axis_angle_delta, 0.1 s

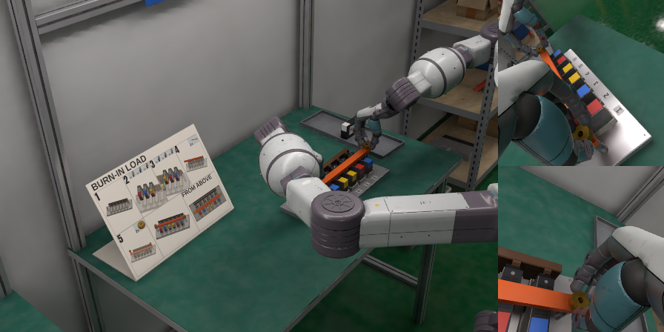R 594 -352 108, 0 1 -100, 79 -61 0, 17, tips 16 39 152, 34 77 154, 9 76 153. L 710 -30 108, 1 -1 -100, 48 88 -1, 17, tips 22 -39 152, 33 -76 154, 9 -76 154. Base. Camera 289 1453 1176, 32 -78 -54, -93 -36 -3

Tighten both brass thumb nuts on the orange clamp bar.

right position: 0.0 0.0 0.0; rotation: -0.05 0.02 -1.00 12.0; gripper: 0.0; thumb: 0.9 2.0 -0.6; index: -0.2 -1.0 -0.3; middle: -0.1 -0.8 -0.3
left position: -0.1 -0.2 0.1; rotation: 0.03 0.01 -1.00 28.5; gripper: 0.2; thumb: -0.2 -2.1 -0.7; index: -0.1 0.9 -0.3; middle: -0.1 1.0 -0.4
base: 0.0 0.0 0.0
